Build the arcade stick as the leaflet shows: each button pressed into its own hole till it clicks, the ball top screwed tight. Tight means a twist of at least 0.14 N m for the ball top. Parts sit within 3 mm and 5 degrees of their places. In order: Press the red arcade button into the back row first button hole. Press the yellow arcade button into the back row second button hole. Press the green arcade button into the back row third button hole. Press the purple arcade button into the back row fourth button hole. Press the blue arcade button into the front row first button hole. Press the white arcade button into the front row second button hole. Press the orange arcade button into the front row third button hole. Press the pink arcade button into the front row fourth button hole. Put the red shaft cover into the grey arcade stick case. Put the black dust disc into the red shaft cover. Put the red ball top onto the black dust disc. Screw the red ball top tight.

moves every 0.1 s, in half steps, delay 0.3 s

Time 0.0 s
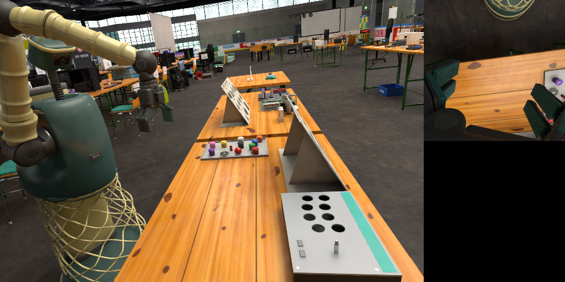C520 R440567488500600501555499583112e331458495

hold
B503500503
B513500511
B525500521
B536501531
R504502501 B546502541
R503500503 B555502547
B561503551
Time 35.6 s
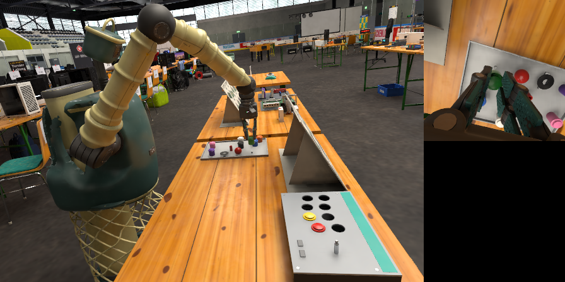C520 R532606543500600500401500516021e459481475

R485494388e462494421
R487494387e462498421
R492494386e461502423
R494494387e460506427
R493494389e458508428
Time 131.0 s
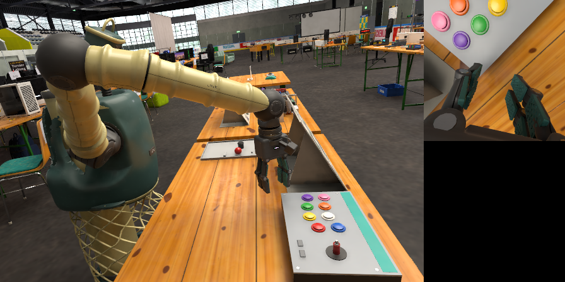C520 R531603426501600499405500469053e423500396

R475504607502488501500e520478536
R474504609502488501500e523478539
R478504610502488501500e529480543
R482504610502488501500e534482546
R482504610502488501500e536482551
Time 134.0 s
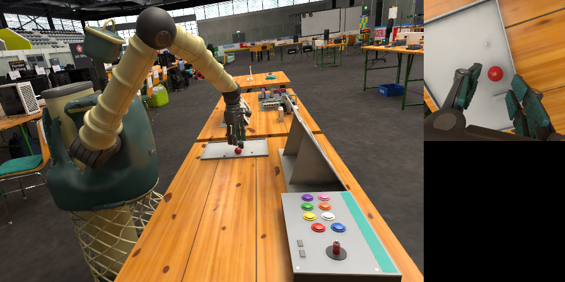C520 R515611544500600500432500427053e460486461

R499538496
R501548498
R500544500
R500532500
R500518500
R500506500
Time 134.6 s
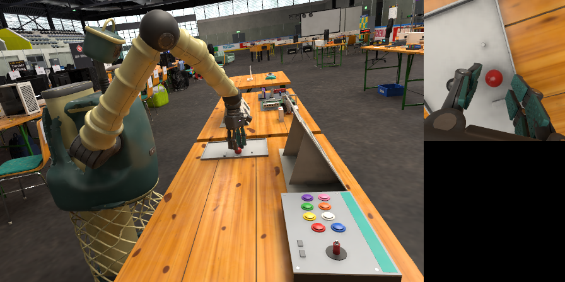C520 R515617543500600500431500427053e463488462

hold
hold
hold
R499500502500500500460
R499500502500500500460
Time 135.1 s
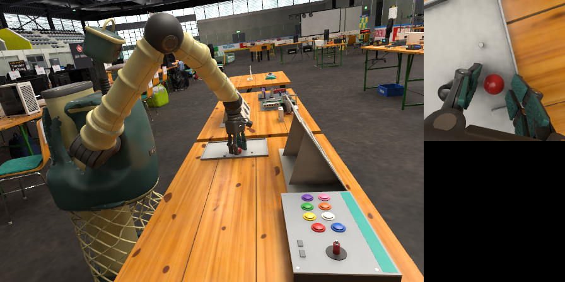C520 R515622543500600500432500427053e465489464

R500500500500500500460
R500500500500500500463
R500496500
R500482500
R499464496
R501456471
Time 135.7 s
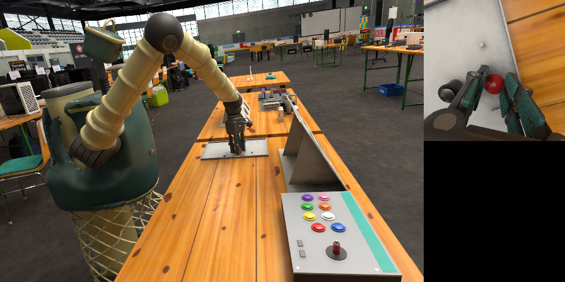C520 R515622543500600500432500427031e465489464

R504460440e470492434
R507472412
R507484397
R508488394
R507488391
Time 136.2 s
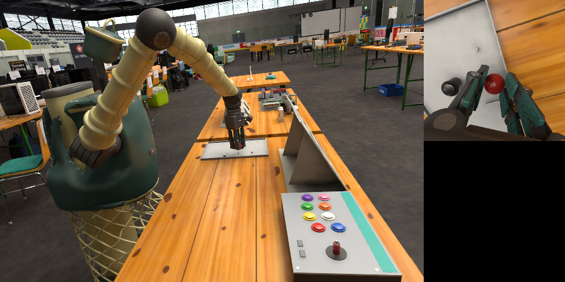C520 R516614537501600500432500427031e459487456

R507488391e461510417
R509490392e461514418
R513490393e459516424
R514490395
R517488394
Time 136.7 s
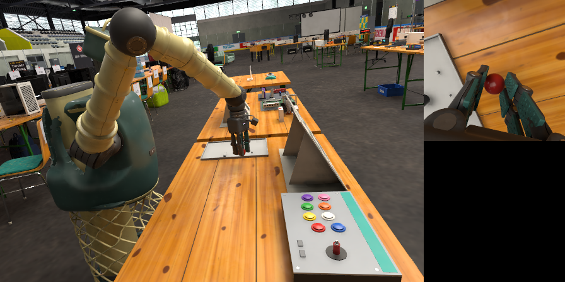C520 R517610508500600500432501427031e449488432

R519488393
R519488393
R519490393e462526440
R521488393e464528442
R521488393e466526449
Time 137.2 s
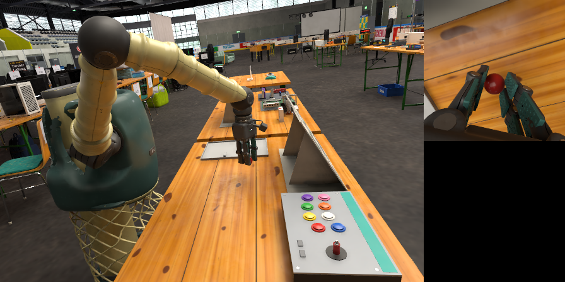C520 R521608479500600501432501427031e437493413

R523488394e468526456
R525488395
R527488395
R529488396
R531488396e486526470
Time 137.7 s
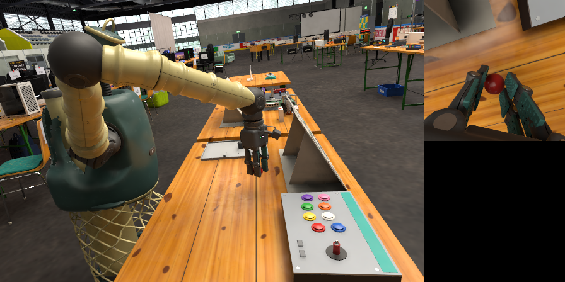C520 R525605450500600501432500427031e427501398

R531488396e489528474
R531488396e494526479
R531488396e499524483
R534488398e506522487
R539488397e513522492
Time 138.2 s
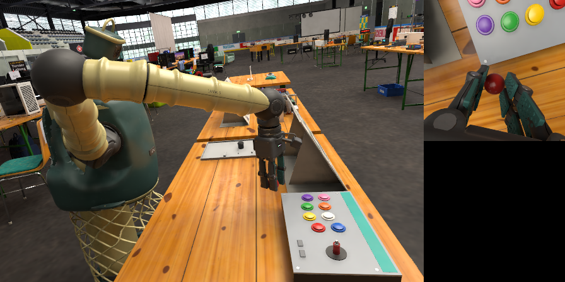C520 R532602421500600501432500427031e422508389

R541488397e519522493
R540488399e524522497
R540488401e529524501
R539488403
R536490413
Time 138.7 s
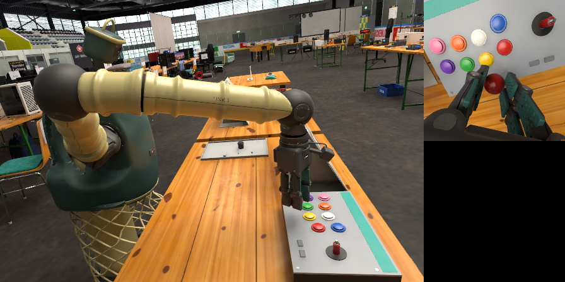C520 R540600395500600501432500427031e424515386

R532492426
R522502450498500499500
R515510473
R507508490
hold
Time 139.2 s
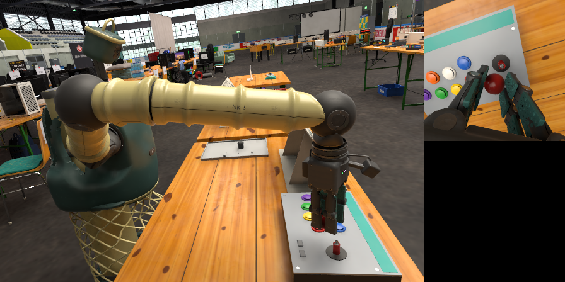C520 R549598367500600501432500427031e432521386

hold
hold
hold
R501498503
hold
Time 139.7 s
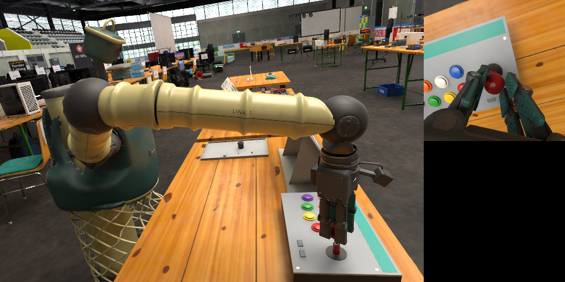C520 R551599363500600500432500427031e434523387

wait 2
R499504502
R499510502
R499512502
R499510502
R499506502
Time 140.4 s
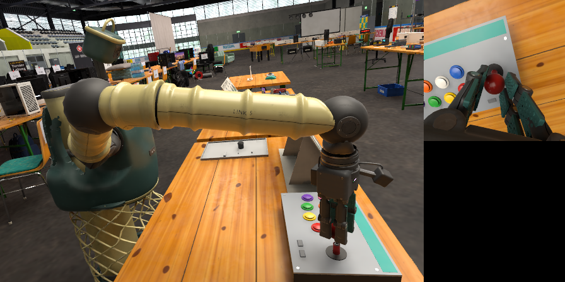C520 R551600363500600500432500427031e435523387

hold
hold
hold
R499498502500516500500
R499500502500544500500
R501502503500564500500
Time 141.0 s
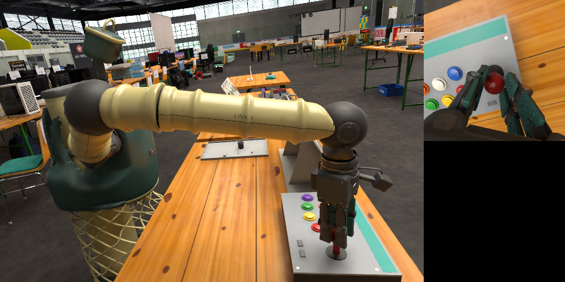C520 R551602363500600500432500427031e435524386

R501502503500570500500
R499502502500570500500
R499502502500570500500
R499504502500572500500
R499504502501572498500
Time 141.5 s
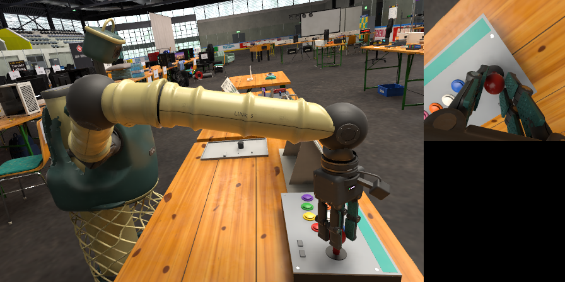C520 R551602363500600500408500461031e436521389

R499504504500570500500
R499502504500570500500
R501504504501570498500
R499504504501570498500
R499502504501572498500
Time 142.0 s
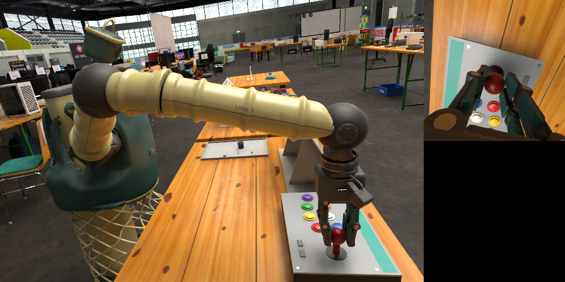C520 R551602363500600500403500526031e438516393

R499502504500572500500
R499504504500570500500
R499502504500570500500
R499502504500570500500
R499502504500572500500
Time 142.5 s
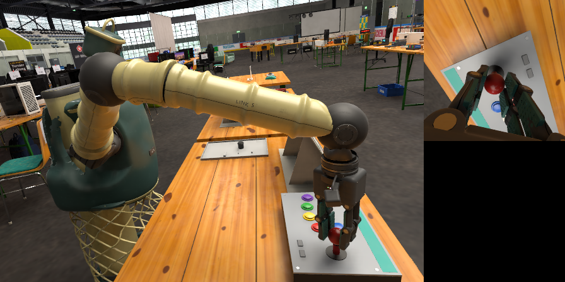C520 R551602363500600500440500580031e441511399

R499502504500572500500
R499504504500570500500
R499504504500570500500
R499502504500572500500
R499502504500570500500
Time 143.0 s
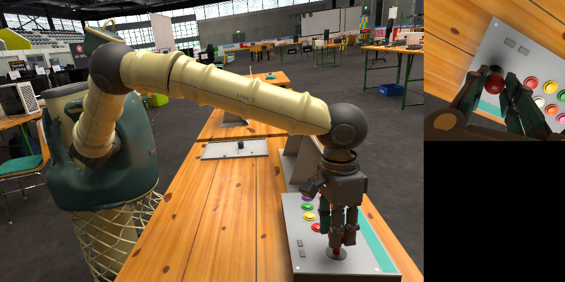C520 R551602363500600500503500600031e445507406

R499504504500570500500
R499502504500570500500
R499502504500572500500
R499502504502572501500
R499504504502570501500
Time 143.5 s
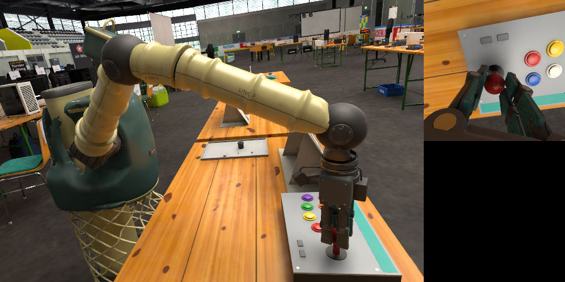C520 R552602363500600500564500577031e449503414

R499502504500570500500
R499502504500570500500
R499502504500570500500
R499504504500570500500
R499502504500570500500
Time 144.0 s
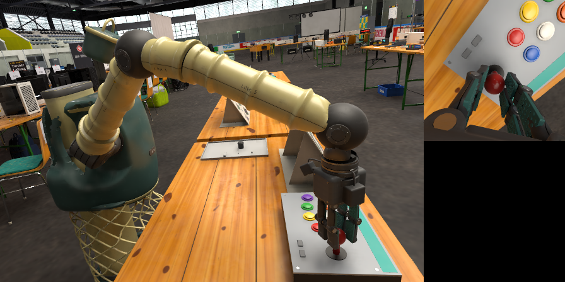C520 R552602363500600500598500521031e455501423

R499502504500572500500
R499502504500570500500
R499502504500570500500
R499500504500570500500
R499500504500572500500
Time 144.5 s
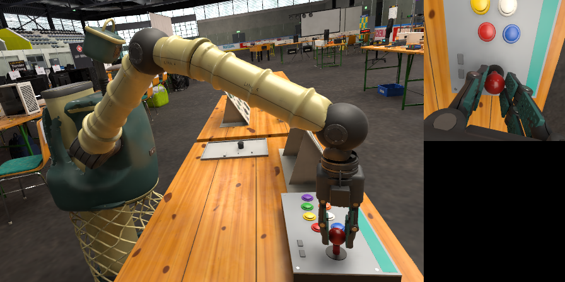C520 R552602363500600500590500456031e461501431

R499502504500572500500
R499502504500570500500
R499500504500562500500
R499500504500536500500
hold
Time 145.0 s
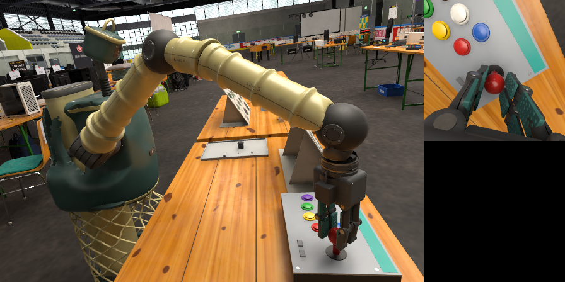C520 R552602363500600500550500413031e467502440

hold
R497500503502500501514
R497500503502500501511
hold
hold
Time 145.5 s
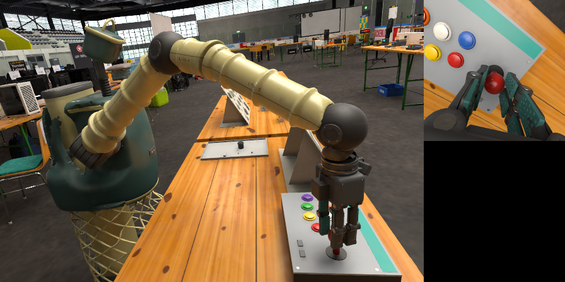C520 R552602363500600499516499401031e470503443

R500502500500498500500
R500500500500468500500
R499498502500424500500
R499498502500398500500
R499498502500394500500
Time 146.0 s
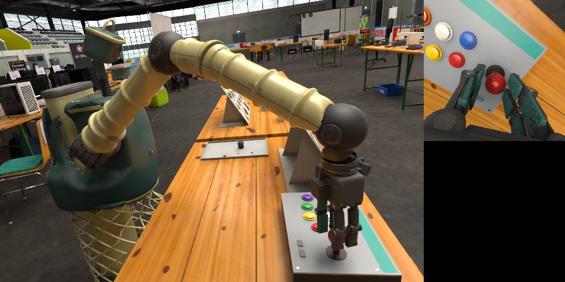C520 R551602363500600500516500401042e470503443

R501498503500392500500
R500498500500392500500
R500496500501392498500
R500498500501392498500e464500447
R499498502500394500500
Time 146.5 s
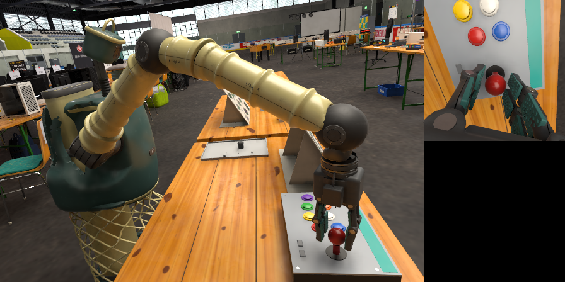C520 R551602364500600500586500449042e463501433

R499498502500394500500
R501498503500394500500
R500500500500394500500
R500500500500392500500e469514451
R499498502500392500500
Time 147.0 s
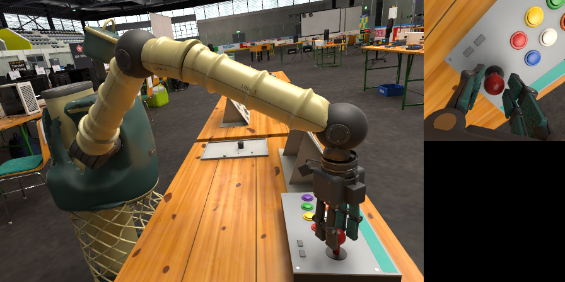C520 R551602363500600500589500545042e454501421

R499498502500392500500
R499498502500394500500
R500498500500394500500
R500498500500392500500
R499500502500392500500e477528459
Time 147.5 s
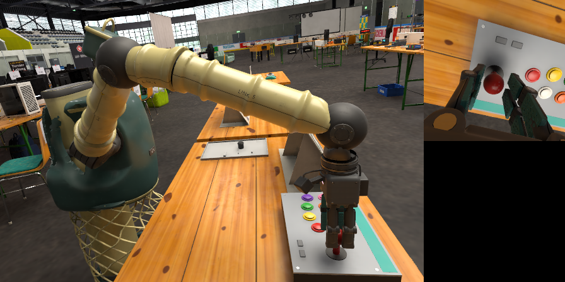C520 R551602363500600500519500598042e446505409

R499500502500392500500
R500498500500394500500
R501498503500394500500
R499498502500394500500
R499498502500392500500
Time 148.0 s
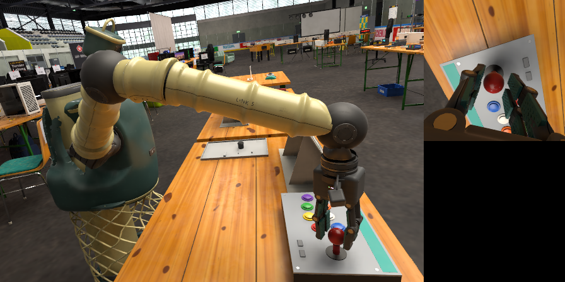C520 R551602363500600500421500561042e441512399

R500498500500392500500e486528470
R501500503500396500500
R499502502500424500500
R499504502500468500500
R499502502500494500500
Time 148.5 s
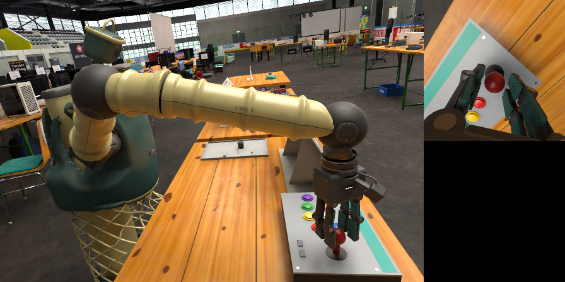C520 R551602363500600500406500466042e437518391

hold
hold
hold
R499498502500500500485
hold
hold
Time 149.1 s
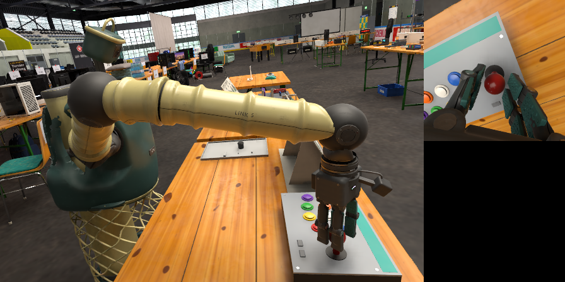C520 R551603363500600500423500437042e436520389

R501500503
R501500503500514500500
R501500503500554500495
R501500503500590500500
R499500502501604498500e507480519
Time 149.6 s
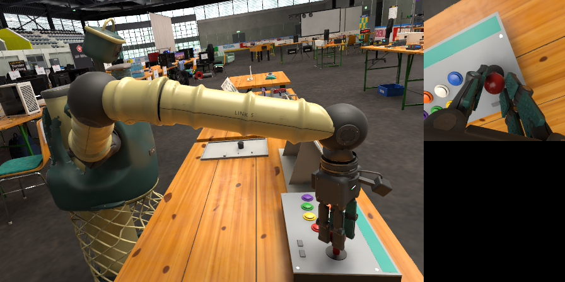C520 R551603363500600500422500437032e436520389

R499500502500606500500
R499500502500608500500
R499500502500608500500e512474527
R499500502500608500500
R499500502499608502500
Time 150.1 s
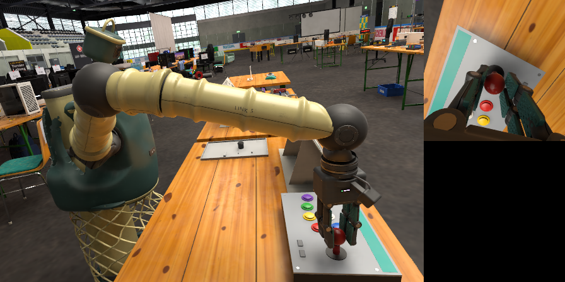C520 R551603363500600500400500508032e438516394

R499500504499606502500
R499500504499608502500e519478533
R499500504500608500500
R497502503500608500500
R497502503501608503500
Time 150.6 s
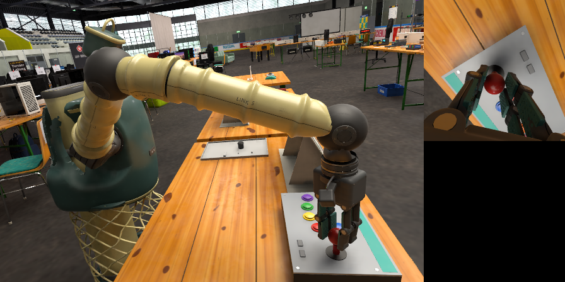C520 R552603363500600500453500589032e443509403

R499502504501606503500
R499502504501606503500
R499502504500606500500
R499502504499608502500e526490544
R499502504499608502500
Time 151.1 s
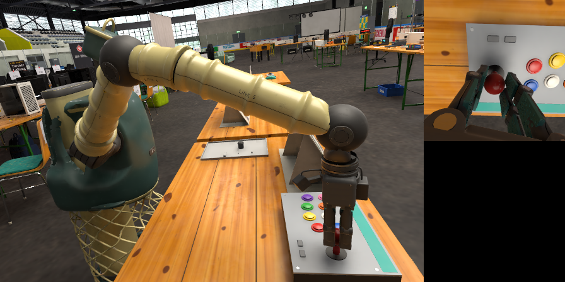C520 R552603363500600500550500586032e449503413

R499502504502608501500
R498502506500606500500
R499502504499608502500
R499502504501606503500
R499502504501608503500
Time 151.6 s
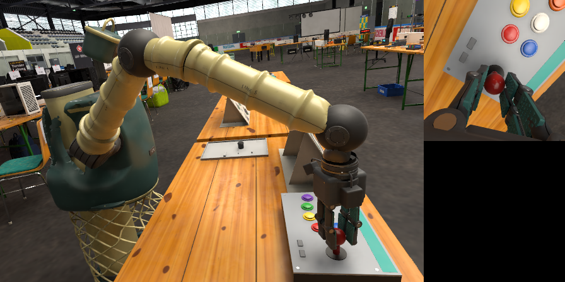C520 R552603363501600500600499504032e457501425

R499502504499608502500
R499502504499606502500
R499502504499594502500
R499502504499554502500
hold
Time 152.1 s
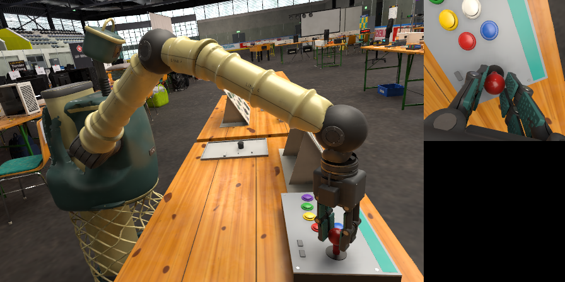C520 R552603363501600500557500418032e466502438

hold
R499502504502500501515
R499502504502500501510
hold
hold
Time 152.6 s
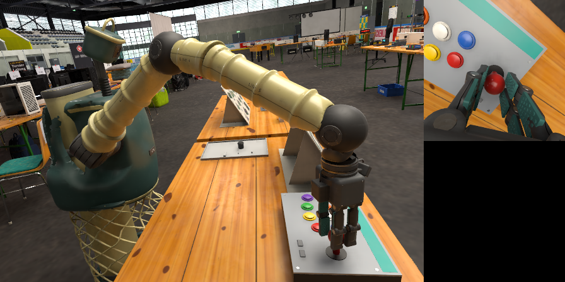C520 R552602363500600499516499401032e470503443

R498500499500498500500
R498500499500468500500
R499498502500424500500e473488464
R499498502500400500500
R500496500500394500500
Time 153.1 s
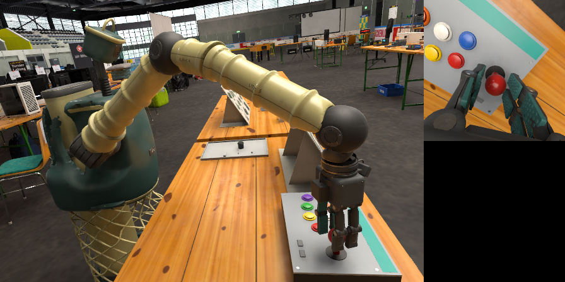C520 R552603364500600500516500401042e470504443

R502498501500392500500
R501498503501392498500
R499498502501394498500
R499498502500392500500
R499498502500392500500
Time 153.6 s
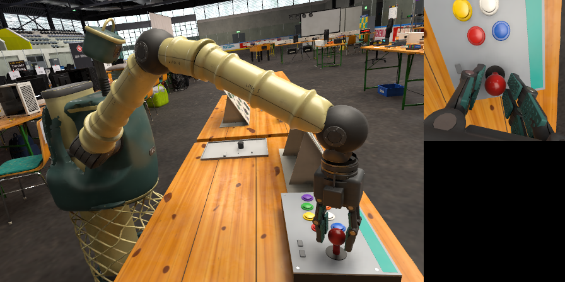C520 R551603363499600500586500449042e462501433

R500498500500392500500e466508447
R500498500500394500500
R500498500500394500500
R499498502500394500500
R499498502500394500500
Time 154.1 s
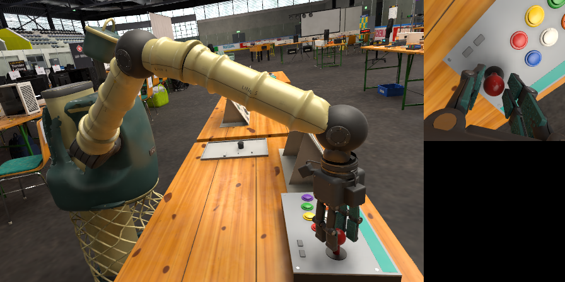C520 R551603364500600500589500545042e454502420

R499498502500392500500
R500500500500392500500
R500500500500392500500e475526454
R499498502500392500500
R499498502500394500500
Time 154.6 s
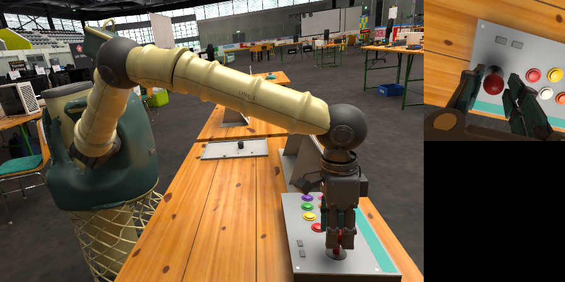C520 R551603363500600500520500598042e447505409

R501498503500394500500
R499500502500394500500
R500500500500394500500
R500498500500392500500e483530467
R501498503500392500500
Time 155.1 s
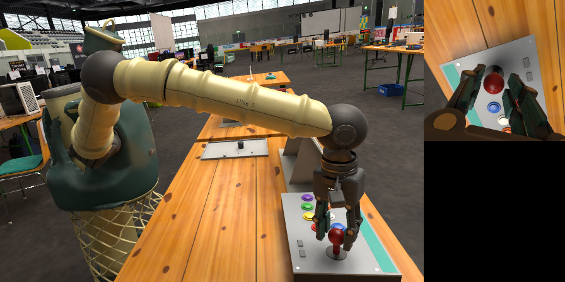C520 R551603364500600500421500561042e441512399

R499500502500394500500
R499498502500396500500
R499498502500426500500
R499498502500468500500
hold
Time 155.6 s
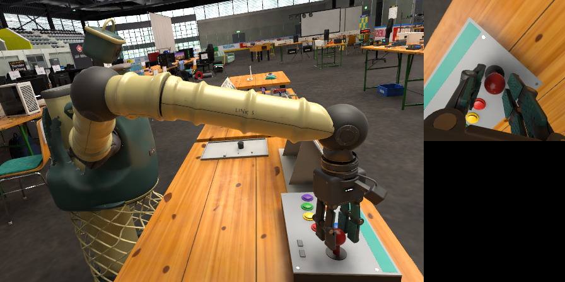C520 R552603363500600500406500466042e437519391

R499498502
hold
hold
R499500502500500500485
hold
hold
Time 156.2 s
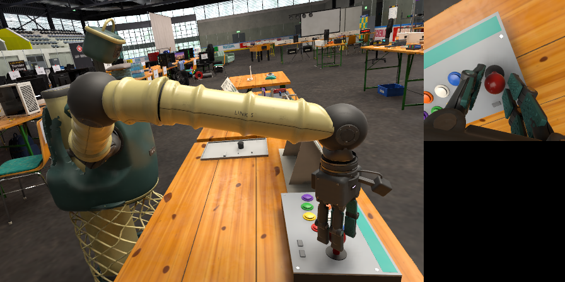C520 R551603363500600500422500437042e436520389

R501498503
R501498503500514500500
R501498503500554500500e504492508
R501498503500590500500
R499498502500604500500
